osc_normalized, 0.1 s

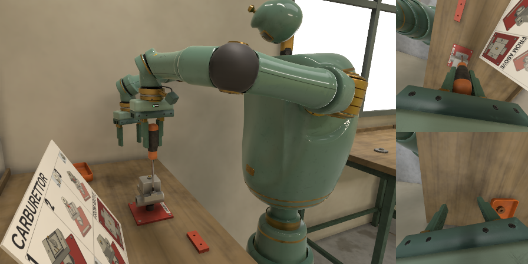R 536 -260 158, 0 0 -100, 86 51 0, 70. L 480 44 235, 0 0 -100, 96 29 0, 29. Base. Camera 554 780 444, -26 -94 -23, -96 26 3

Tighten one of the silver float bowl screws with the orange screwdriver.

[0.000, 0.000, 0.000, 0.000, 0.000, 0.000, -0.27, 0.003, 0.001, 0.000, 0.001, 0.001, -0.342, 1.00, 0.000, 0.000, 0.000]
